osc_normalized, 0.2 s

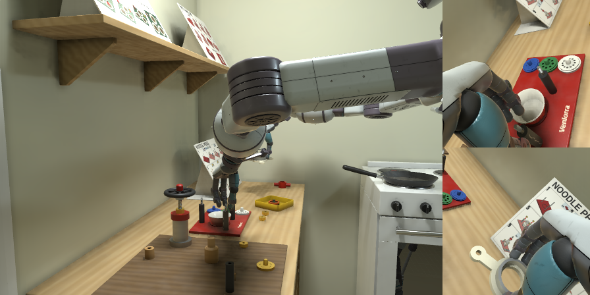R 762 -620 205, 0 -1 -100, 84 54 -1, 54, tips 22 20 153, 33 92 155, 8 96 155. L 730 -78 111, 0 0 -100, -80 60 0, 36, tips 22 -30 153, 34 -86 155, 9 -86 155. Base. Camera 282 1089 457, 37 -92 -12, -93 -37 -1

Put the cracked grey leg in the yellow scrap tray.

[0.000, 0.000, 0.000, 0.000, 0.000, 0.000, 0.34, 0.000, 0.000, 0.000, 0.000, 0.000, 0.000, 0.000, 0.000, 0.000, -0.001, -0.001, -0.034, 0.000, 0.000, 0.000, 0.40, 0.000, 0.000, 0.000, 0.000, 0.000, 0.000, 0.000, 0.000, 0.000, 0.000, 0.000, 0.000]
